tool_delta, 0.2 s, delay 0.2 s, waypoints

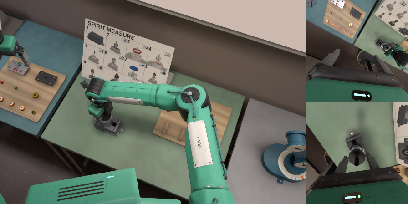R -203 1203 548, 0 100 -1, 55 1 83, 59. L -489 893 602, 1 100 1, 100 -1 -6, 110. Base. Camera 1326, 0 89 45, 100 0 0

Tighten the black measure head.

R501500500500500532485 L500500500501499500500 B500500500
